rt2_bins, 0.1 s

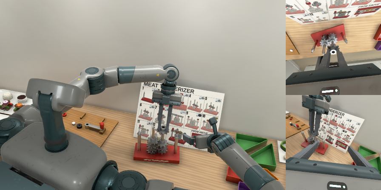R 608 -273 228, 65 53 -54, 63 -78 0, 128. L 625 -91 182, -33 -10 -94, 27 -96 0, 25. Base. Camera -460 -565 1169, 73 39 -57, 49 -87 2

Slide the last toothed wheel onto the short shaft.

0 128 128 128 128 128 128 0 128 128 126 128 128 128 254 128 128 128
